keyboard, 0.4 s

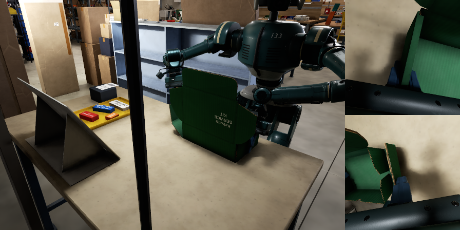R 31 414 993, 14 94 -30, -72 30 63, 0. L 273 506 750, -28 92 -28, -73 -1 68, 13. Base. Camera 527, 0 43 90, 100 1 0

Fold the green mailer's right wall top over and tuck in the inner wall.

R> d5 r6 s5 j3 z29 L> x1
